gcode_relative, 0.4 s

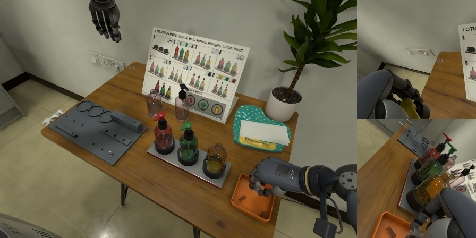R 482 -206 84, 4 16 -99, 5 99 16, 2, tips 15 33 125, 16 57 126, 6 44 68, -10 41 61, -21 40 55. L 591 362 332, 0 0 -100, -56 -83 0, 21, tips 14 -28 124, 20 -65 126, 4 -63 125, -13 -59 122, -28 -60 109. Base. Camera 174 -165 604, 57 39 -72, 56 -83 -1

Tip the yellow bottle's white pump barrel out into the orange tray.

T1 G91 G1 X-11.6 Y-4.6 Z-6.0 A-5.4 B-0.5 C6.1 S0.0
T2 G91 G1 X0.0 Y0.0 Z0.0 A0.0 B0.0 C0.0 S5.7
